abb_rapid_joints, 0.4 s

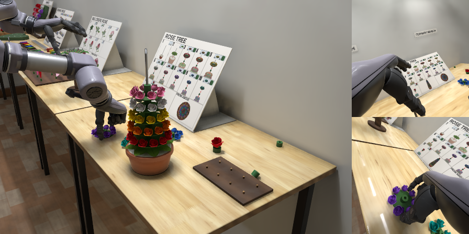R joints 8 -3 66 28 -48 -47, 465 -164 15, -5 7 -100, 83 56 0, 40, tips 14 7 124, 24 81 126, 5 43 69, -11 40 61, -27 38 56. L joints -15 -7 117 43 -41 -30, 462 115 257, 45 -49 -75, -82 11 -56, 96, tips 15 12 123, 26 -105 124, 5 -106 125, -16 -106 122, -40 -102 103. Torso joints 587. Base. Camera 114 -1075 468, 52 76 -39, 83 -56 0
T_ROB_R: MoveAbsJ [7.7,-3.2,66.4,27.9,-48.4,-46.8], vmax, fine, tool0;
T_ROB_R: g_MoveTo 39.7;
T_ROB_R: Set_thumb [14.1,7.5,124.4];
T_ROB_R: Set_index [23.6,80.9,125.9];
T_ROB_R: Set_middle [5.0,43.4,69.4];
T_ROB_R: Set_ring [-11.4,39.9,61.3];
T_ROB_R: Set_little [-27.1,37.6,55.8];
T_ROB_L: MoveAbsJ [-15.3,-7.1,117.2,43.3,-41.1,-29.9], vmax, fine, tool0;
T_ROB_L: g_MoveTo 96.0;
T_ROB_L: Set_thumb [15.1,12.0,123.1];
T_ROB_L: Set_index [25.9,-105.5,124.4];
T_ROB_L: Set_middle [5.0,-106.2,125.3];
T_ROB_L: Set_ring [-16.1,-106.3,121.7];
T_ROB_L: Set_little [-39.7,-102.1,103.2];
Set_torso [587.1];
Set_base [0.0,0.0,0.0];

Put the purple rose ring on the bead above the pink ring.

T_ROB_R: MoveAbsJ [7.4,-3.2,67.4,27.6,-49.0,-46.4], vmax, fine, tool0;
T_ROB_R: g_MoveTo 24.7;
T_ROB_R: Set_thumb [14.9,15.8,124.4];
T_ROB_R: Set_index [22.7,73.0,125.4];
T_ROB_R: Set_middle [5.0,43.4,65.0];
T_ROB_R: Set_ring [-11.4,41.0,57.5];
T_ROB_R: Set_little [-27.1,38.1,52.8];
T_ROB_L: Set_thumb [15.0,11.9,123.1];
T_ROB_L: Set_index [25.9,-105.4,124.4];
